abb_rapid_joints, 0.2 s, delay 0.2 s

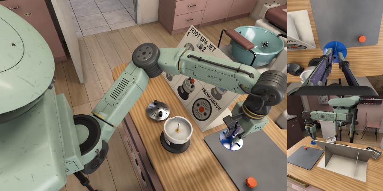R joints -35 114 78 92 -114 -100 -55, 711 -136 158, 1 0 -100, -11 -99 0, 15. Torso joints 618. Base. Camera 294 -310 752, 25 60 -76, 92 -39 0
MoveAbsJ [-35.0,113.7,78.3,92.0,-114.0,-99.6,-55.2], vmax, fine, tool0;
g_MoveTo 15.4;
Set_torso [618.1];
Set_base [0.0,0.0,0.0];

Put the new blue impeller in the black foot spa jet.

MoveAbsJ [-48.9,115.6,67.6,105.9,-121.5,-102.4,-59.2], vmax, fine, tool0;
g_MoveTo 8.6;
Set_base [-0.1,0.0,0.0];
